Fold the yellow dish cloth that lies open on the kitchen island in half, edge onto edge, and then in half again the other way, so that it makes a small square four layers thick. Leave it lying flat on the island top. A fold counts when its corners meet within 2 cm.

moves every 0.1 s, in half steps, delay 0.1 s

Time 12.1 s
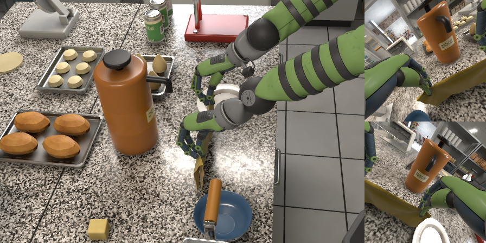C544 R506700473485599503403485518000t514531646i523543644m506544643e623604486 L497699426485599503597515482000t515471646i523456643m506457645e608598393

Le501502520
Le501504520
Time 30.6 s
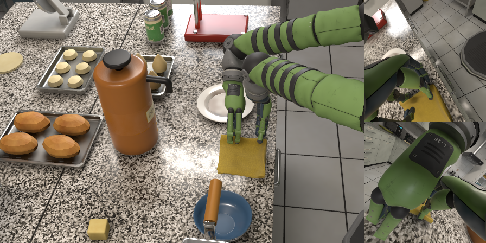C544 R523725462494595469482469407026t515520647i523561643m506561643e607643470 L541725462493593464483463409026t515480647i523438644m506439643e584634382

R481456485544500494500 L500458473537500493500
R473482470545500493500 L500482453539500493500
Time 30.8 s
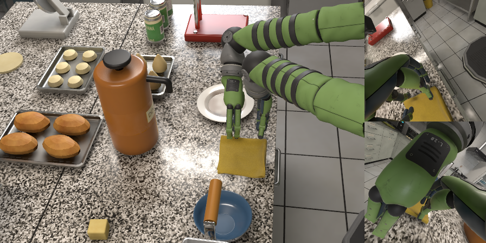C544 R523721463496598479481478404026t515520647i523561643m506561643e608641468 L542721462495596472482472406026t515480647i523438644m506439643e584634378

R469516460545500493500 L498514441541500494500
R473542461538500494500 L498540446534500496500
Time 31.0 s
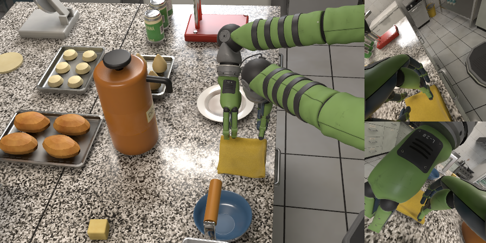C544 R520719461498600491481491402026t515520647i523561643m506561643e609641465 L541720459497598483482482403026t515480647i523438644m506439643e585635370

R482554472525500496500 L500554462
R491550486 L501550482510500498500
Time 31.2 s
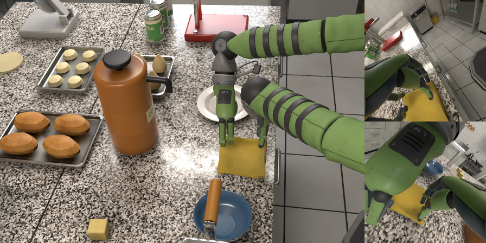C544 R518723459501600502481502402026t515520647i523561643m506561643e609645463 L541723454498600492482492402026t515480647i523438644m506439643e585639361

R500536497 L503536494
R501510499 L503512497
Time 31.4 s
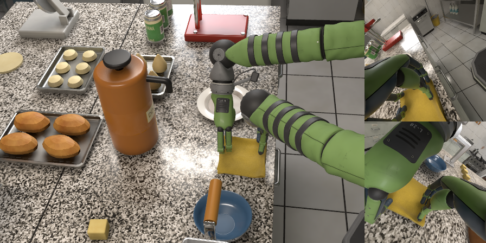C544 R517728458501600505481506402026t515520647i523561643m506561643e608649463 L541728453499600495481495402026t515480647i523438644m506439643e585643357

R501482496 L503482494
R499456480 L499456480
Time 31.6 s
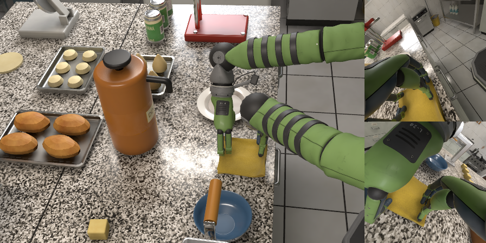C544 R517729458501600505481505402026t515520647i523561643m506561643e608650463 L541729453499600495481495402026t515480647i523439644m506439643e585644357

R496438455 L494438456e517478467
R492450432 L490450431e521488451
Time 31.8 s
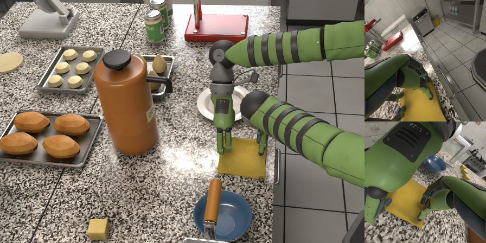C544 R517725456501600505481505402026t515520647i523561643m506561643e608649462 L541725451499600495482495402026t515480647i523438644m506439643e586643356

R489484416 L489486416
R489524424 L490526423
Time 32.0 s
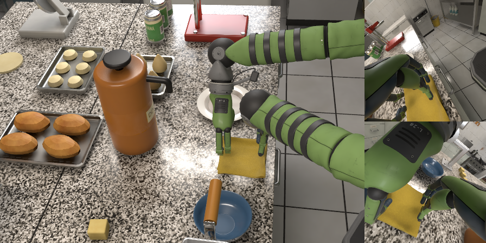C544 R516721450501600505481505402026t515520647i523561643m506561643e609648462 L540721445499600495482495402026t515480647i523438644m506439643e587641352

R492548446 L491548448
R498550473 L496550475
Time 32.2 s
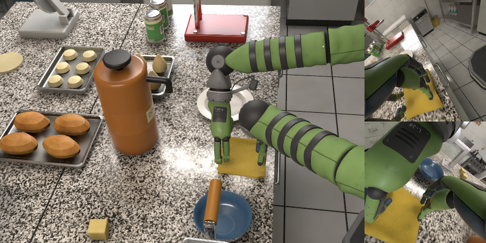C544 R514723444501600506481506402026t515520647i523561643m506561643e608650461 L538723439499600495481495402026t515480647i523438644m506439643e589642347

R501536493 L500536492
R503522500 L501522499
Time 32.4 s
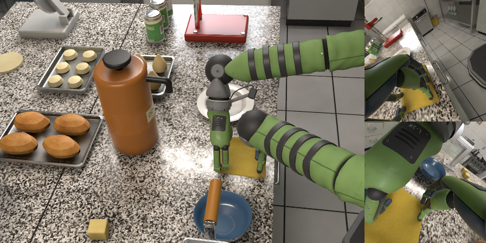C544 R514728441501600506481506402026t515520647i523561643m506561643e608654461 L538728437499600495481495402026t515480647i523438644m506439643e589644346

hold
hold
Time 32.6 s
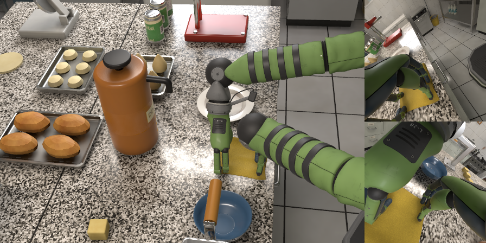C544 R514729441501600505481505402026t515520647i523561643m506561643e607655461 L538729437499600495481495402026t515480647i523439643m506439643e589645346

L503504500
hold
Ri500501501
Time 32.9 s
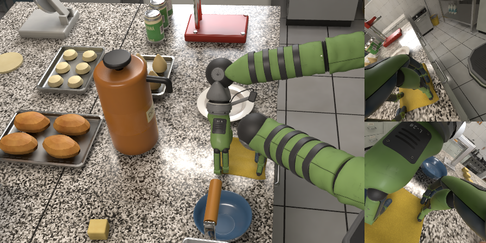C544 R514729441501600505481505402026t515520647i523561643m506561643e607655461 L538729437499600495482495402026t515480647i523439644m506439643e589645346

R503498503 L503498500t501499499
R504476504t501501500 L503476500
R507446507t501498500i500504501m500504501 L503448497t501503500i500496501m500496501
R515410519t500491499i500510500m500509500e511452491 L504410493t500512499i500490500m500491500
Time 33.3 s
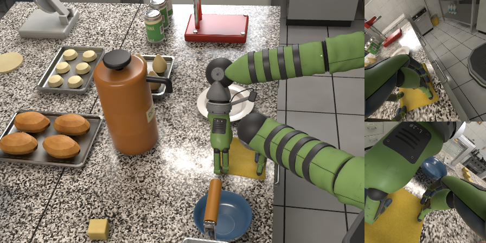C544 R514729441501600505481505402026t515520647i523561644m506561643e607655461 L538729437499600495481495402024t515478647i523438644m506439643e589645346

R524384533t500485499i500514499m500514500 L507384487t499517499i500486500m500486500
R536380555t500482498i500516499m500517500 L508378477t499519498i500484500m500483500
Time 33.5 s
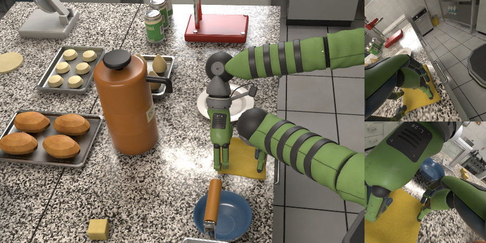C544 R514723442501600505481505402032t515518647i523565645m506565644e608651461 L538723436499600495481495402031t516481647i523435644m506435644e590642345

R545384572t500482498i500516500m500516500 L509386470t500518498i500484500m500483500e526452481
R554398589m500511500 L509398464
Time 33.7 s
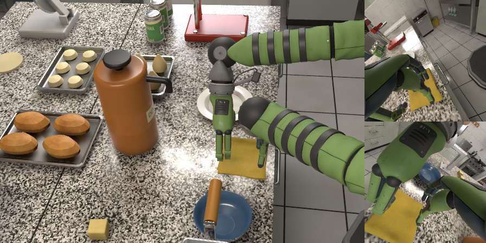C544 R516713445501600505481505402053t515507646i523575644m506575644e611645459 L538713435499600495482495402053t515492646i523425644m506425644e592636344

R560412594 L509412461
R557434591 L509434461
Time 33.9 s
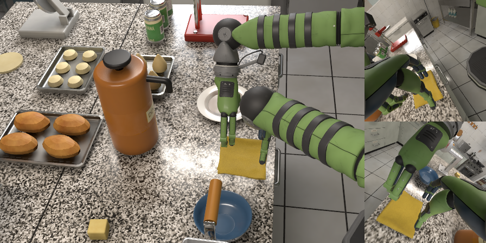C544 R520705452500600505481505402071t515498645i523584644m506584644e613637458 L539705432499600495481495402072t515502645i523415644m506415644e595633342

R549456579 L509456467
R534476551 L505476480
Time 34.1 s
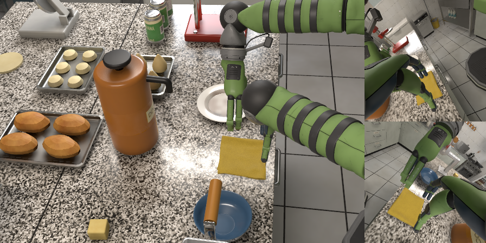C544 R525698459500600505481505402075t515496644i523586644m506586644e616630457 L539698428499600495481495402075t515504644i523414644m506414644e597629340

R519488529
R509496511
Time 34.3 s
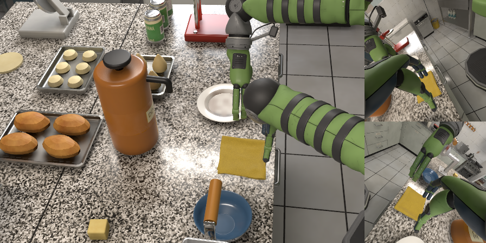C544 R528696465500600505481505402075t515496644i523586644m506586644e618627458 L540696426499600495482495402076t515504644i523414644m506414644e598628338

L503498500
hold
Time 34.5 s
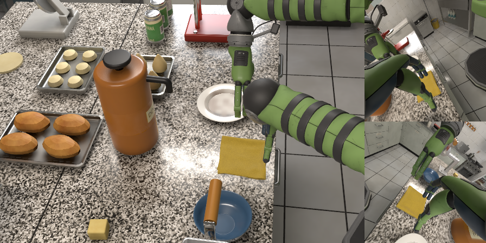C544 R529696466501600505481505402075t515496644i523586644m506586644e618626458 L539696426499600495481495402076t515504644i523414644m506414644e599628338

hold
hold
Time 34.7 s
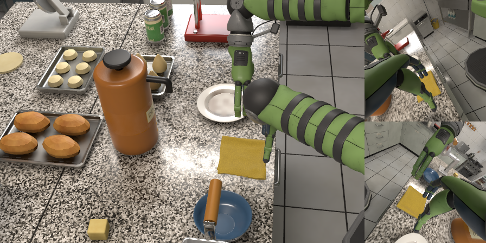C544 R529696466501600505481505402075t515496644i523586644m506586644e618626458 L539696426499600495481495402076t515504644i523414644m506414644e599628338

hold
hold
